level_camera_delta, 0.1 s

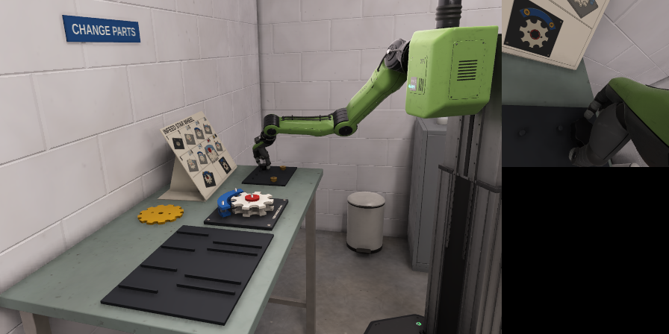R 33 481 1629, 17 98 11, -55 0 84, 33, tips 15 14 124, 15 80 126, 6 44 75, -10 40 66. Base. Camera 512, -1 29 96, 100 5 0

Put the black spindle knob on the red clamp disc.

R499499501500500500474t500511500i500488500m500500500r500499499 B500500500
